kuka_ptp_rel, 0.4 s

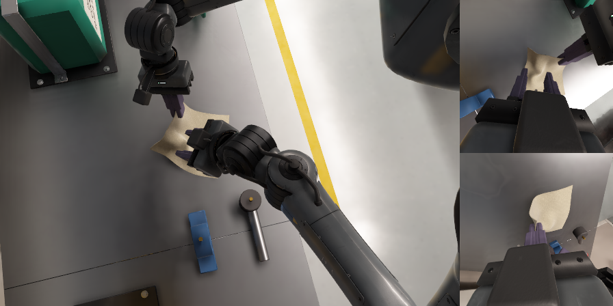R joints 0 -9 -3 76 -62 -79 160, 342 -23 79, -15 31 -94, -98 5 17, 2. L joints -12 31 -56 107 20 -41 25, 308 68 114, 56 -28 -78, -36 -93 7, 36. Torso joints 735. Base. Camera 228 302 875, -1 -28 -96, -100 -4 2

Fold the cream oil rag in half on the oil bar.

R: GRIP(4.4)
L: PTP_REL {A1 4.81, A2 2.69, A3 4.00, A4 0.48, A5 -19.51, A6 -4.34, A7 4.25}
L: GRIP(39.3)
